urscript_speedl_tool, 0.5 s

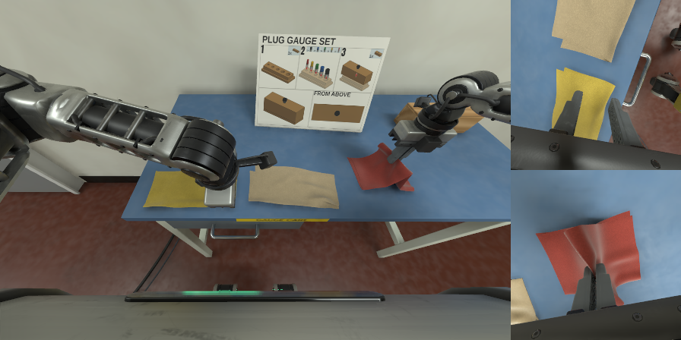R 409 387 318, 0 100 0, 100 0 -4, 4. L -61 357 203, 0 95 30, 0 30 -95, 36. Base. Head 0 54. Camera 1320, 0 81 58, 100 0 0

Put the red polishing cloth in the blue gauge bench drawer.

speedl(in_tool([0.002, 0.000, -0.097, 0.00, 0.00, 0.00]), a=5) # right
rq_move(243) # right
speedl(in_tool([0.000, 0.000, 0.000, 0.00, 0.00, 0.00]), a=5) # left
rq_move(171) # left
set_base([0.000, 0.000, 0.000])
set_head([0.00, 0.00])
